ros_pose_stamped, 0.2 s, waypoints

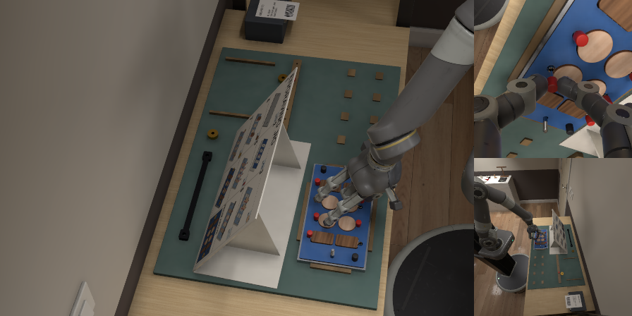R 352 234 71, 18 -9 -98, 68 73 6, 8, tips 0 -17 175, 30 95 177, 0 14 178, -30 95 176. Base. Camera 86 1221 1487, 32 -53 -78, -88 -47 -4
pose: {position: {x: 0.3521, y: 0.2336, z: 0.0713}, orientation: {x: 0.366, y: 0.925, z: -0.009, w: 0.099}}
gripper: {position: 0.0076}
thumb: {thumb_x: 0.0000, thumb_y: -0.0172, thumb_z: 0.1753}
index: {index_x: 0.0303, index_y: 0.0947, index_z: 0.1765}
middle: {middle_x: 0.0000, middle_y: 0.0137, middle_z: 0.1779}
ring: {ring_x: -0.0303, ring_y: 0.0950, ring_z: 0.1760}
base: {forward: 0.0000, left: 0.0000, turn_left: 0.000}

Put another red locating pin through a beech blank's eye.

pose: {position: {x: 0.3522, y: 0.2342, z: 0.0697}, orientation: {x: 0.367, y: 0.925, z: -0.009, w: 0.099}}
gripper: {position: 0.0000}
thumb: {thumb_x: 0.0000, thumb_y: -0.0101, thumb_z: 0.1725}
index: {index_x: 0.0303, index_y: 0.0946, index_z: 0.1766}
middle: {middle_x: 0.0000, middle_y: 0.0027, middle_z: 0.1739}
ring: {ring_x: -0.0303, ring_y: 0.0949, ring_z: 0.1760}
base: {forward: -0.0001, left: 0.0000, turn_left: 0.000}
